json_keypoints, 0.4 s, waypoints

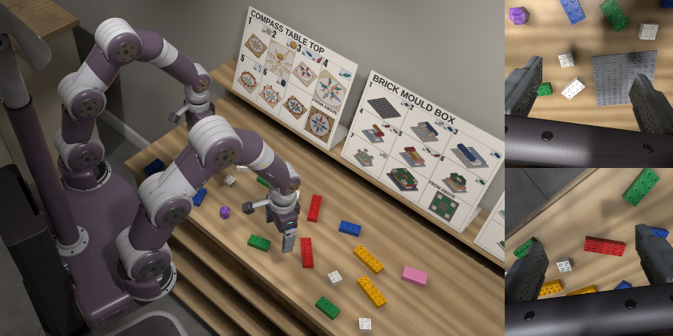R 424 -213 192, 0 0 -100, 18 98 0, 94. L 409 184 224, 0 0 -100, 0 100 0, 94. Base. Camera -140 -902 1448, 37 55 -75, 84 -54 2
{"right": {"points": [423.9, -213.3, 312.3, 413.8, -269.2, 192.2, 434.3, -157.1, 192.4]}, "left": {"points": [409.7, 184.0, 344.2, 409.4, 241.0, 224.2, 409.4, 127.0, 224.2]}, "base": [0.0, 0.0, 0.000]}

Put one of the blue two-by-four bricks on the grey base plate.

{"right": {"points": [422.7, -215.1, 312.3, 412.7, -270.9, 192.2, 433.2, -158.8, 192.4]}, "left": {"points": [408.5, 182.4, 344.2, 408.3, 239.3, 224.2, 408.3, 125.3, 224.2]}, "base": [4.6, 4.6, 0.023]}
